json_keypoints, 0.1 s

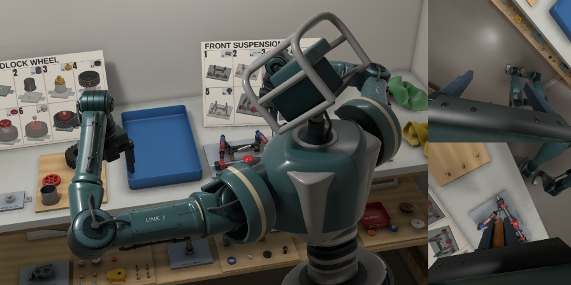R 427 -246 158, -1 0 -100, -70 72 0, 20. L 339 372 308, 0 0 -100, 0 -100 0, 110. Base. Camera -733 849 1213, 65 -49 -58, -61 -79 -3
{"right": {"points": [427.5, -246.0, 278.5, 440.5, -260.7, 158.4, 412.7, -232.0, 158.6]}, "left": {"points": [338.6, 372.1, 428.3, 338.8, 306.9, 308.4, 338.6, 436.9, 308.2]}, "base": [0.0, 0.0, 0.000]}

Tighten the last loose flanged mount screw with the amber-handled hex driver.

{"right": {"points": [426.7, -246.3, 276.5, 431.2, -263.5, 156.6, 422.1, -229.7, 156.5]}, "left": {"points": [338.8, 371.9, 428.2, 339.0, 306.8, 308.3, 338.7, 436.8, 308.1]}, "base": [-0.1, -0.1, 0.000]}
